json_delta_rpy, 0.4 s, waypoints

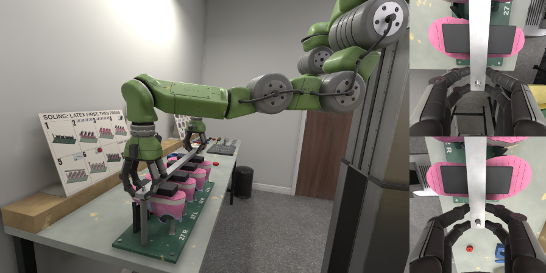R 592 -88 979, 1 -1 -100, 100 0 1, 22, tips 19 -19 146, 18 19 146, -18 19 146, -18 -19 146. L 594 364 977, 0 -1 -100, -100 0 0, 22, tips 18 19 146, 18 -19 146, -18 -19 145, -18 19 146. Base. Camera 333 781 1219, 23 -95 -18, -97 -25 5

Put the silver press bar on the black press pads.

{"right": {"position": {"x": -0.8, "y": 0.2, "z": -0.7}, "rotation": {"roll": -0.4, "pitch": 0.2, "yaw": 0.1}, "grip": 0.18, "thumb": {"thumb_x": 0.0, "thumb_y": -1.0, "thumb_z": 0.0}, "index": {"index_x": 0.0, "index_y": 1.2, "index_z": 0.1}, "middle": {"middle_x": 0.0, "middle_y": 1.2, "middle_z": 0.1}, "ring": {"ring_x": 0.0, "ring_y": -1.2, "ring_z": 0.1}}, "left": {"position": {"x": -0.1, "y": -0.5, "z": -2.1}, "rotation": {"roll": 0.7, "pitch": -0.1, "yaw": 0.3}, "grip": 0.18, "thumb": {"thumb_x": 0.0, "thumb_y": 1.0, "thumb_z": 0.0}, "index": {"index_x": 0.0, "index_y": -1.2, "index_z": 0.1}, "middle": {"middle_x": 0.0, "middle_y": -1.3, "middle_z": 0.2}, "ring": {"ring_x": 0.0, "ring_y": 1.1, "ring_z": 0.1}}, "base": {"forward": 0.1, "left": -0.1, "turn_left": 0.0}}
